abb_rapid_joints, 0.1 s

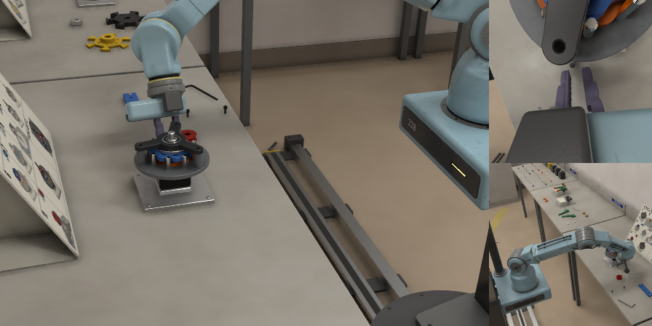R joints 33 65 34 77 -19 62 -123, 654 -61 40, -3 50 -87, 100 7 0, 16. Torso joints 531. Base. Camera 921 1213 743, -26 -83 -49, -96 29 2
MoveAbsJ [32.8,64.6,34.2,76.8,-19.4,62.2,-123.0], vmax, fine, tool0;
g_MoveTo 16.4;
Set_torso [531.0];
Set_base [0.0,0.0,0.0];

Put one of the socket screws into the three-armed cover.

MoveAbsJ [32.7,64.7,34.2,77.6,-19.2,61.1,-122.5], vmax, fine, tool0;
Set_base [0.0,-0.1,0.0];
